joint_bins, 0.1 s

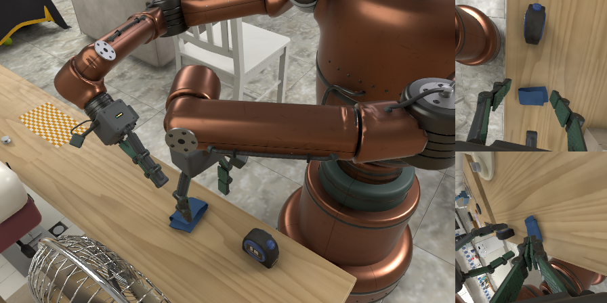R joints 44 69 -23 93 120 -79 25, 621 -291 830, 0 76 -65, 0 -65 -76, 0. L joints 103 11 -75 50 -87 90 -40, 610 -167 837, -2 0 -100, 99 -17 -2, 88. Torso joints 256. Camera 971 173 1466, -56 -43 -71, -61 80 -1

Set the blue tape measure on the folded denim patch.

128 135 129 136 126 127 133 74 126 135 128 137 128 129 133 154 128
